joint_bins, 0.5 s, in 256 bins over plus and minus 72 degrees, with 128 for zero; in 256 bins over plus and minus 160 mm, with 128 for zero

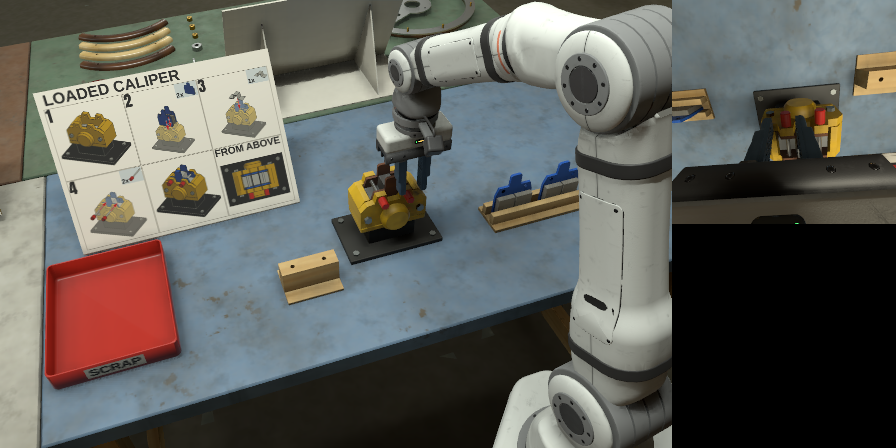R joints 37 12 110 0 58 9, 421 -277 971, -1 0 -100, 72 69 -1, 26. Torso joints 405. Base. Camera 162 482 1661, 34 -63 -70, -90 -44 -4

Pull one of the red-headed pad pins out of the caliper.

128 130 131 128 122 128 61 128 128 128 128
